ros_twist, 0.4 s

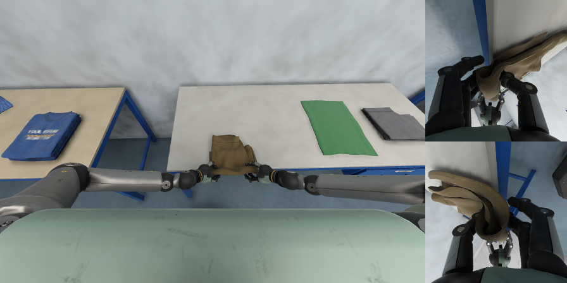R 402 -201 816, 46 54 -71, -84 -1 -55, 9, tips 0 -24 151, 23 29 147, 0 2 142, -23 20 146. L 404 -16 820, 47 -54 -70, 83 1 55, 4, tips 0 8 143, 23 -30 147, 0 -14 146, -23 -20 147. Base. Head 0 58. Camera 122 -1 1564, 53 0 -85, 0 -100 0

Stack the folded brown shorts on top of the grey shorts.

right_twist: {linear: {x: 0.000, y: 0.000, z: 0.000}, angular: {x: 0.00, y: 0.00, z: 0.00}}
right_gripper: {position: 0.000}
right_thumb: {thumb_x: 0.000, thumb_y: 0.031, thumb_z: -0.025}
right_index: {index_x: 0.000, index_y: 0.000, index_z: 0.000}
right_middle: {middle_x: 0.000, middle_y: 0.000, middle_z: 0.000}
right_ring: {ring_x: 0.000, ring_y: 0.000, ring_z: 0.000}
left_twist: {linear: {x: 0.000, y: 0.000, z: 0.000}, angular: {x: 0.00, y: 0.00, z: 0.00}}
left_gripper: {position: 0.000}
left_thumb: {thumb_x: 0.000, thumb_y: 0.000, thumb_z: 0.000}
left_index: {index_x: 0.000, index_y: 0.000, index_z: 0.000}
left_middle: {middle_x: 0.000, middle_y: 0.000, middle_z: 0.000}
left_ring: {ring_x: 0.000, ring_y: 0.000, ring_z: 0.000}
cmd_vel: {linear: {x: 0.000, y: 0.000}, angular: {z: 0.000}}
head: {pan: 0.00, tilt: 0.00}
